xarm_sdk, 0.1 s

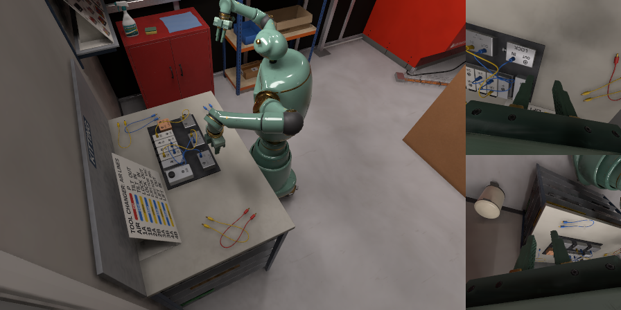R 451 -373 1154, 15 41 -90, -94 33 -1, 26. L 273 464 1100, 8 -7 -99, -60 79 -11, 34. Base. Camera 47 1158 2020, 12 -59 -80, -98 -20 0
right.set_servo_cartesian([450.8, -373.1, 1154.2, -179.5, 25.9, -109.2])
right.set_gripper_position(205)
left.set_servo_cartesian([273.5, 463.9, 1099.9, -174.0, 1.3, -142.6])
left.set_gripper_position(261)
base.move(0.0, 0.0, 0.0)

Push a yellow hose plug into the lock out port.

right.set_servo_cartesian([451.0, -372.9, 1154.5, -179.4, 25.9, -109.2])
left.set_servo_cartesian([268.4, 497.7, 1089.4, -169.0, 2.1, -125.0])
left.set_gripper_position(213)
